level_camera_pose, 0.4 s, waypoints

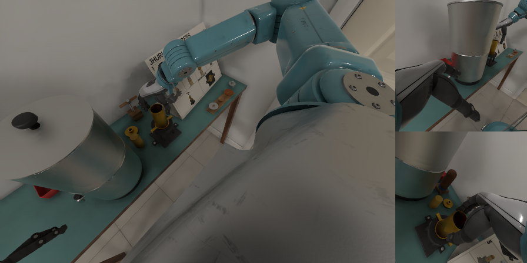R -151 393 343, -1 100 -1, -97 0 24, 68, tips 15 5 124, 21 88 126, 4 88 125. L -307 417 -74, 58 75 33, 50 0 -87, 96, tips 15 12 123, 21 -106 124, 4 -106 125. Base. Camera 569, 0 85 53, 100 0 0
R462598336499600499403500524068t500500500i500500500m500500500 L423604231558575533550500413096t500500500i500500500m500500500 B500500500

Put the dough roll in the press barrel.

R462589336499600499403499524068m500501500
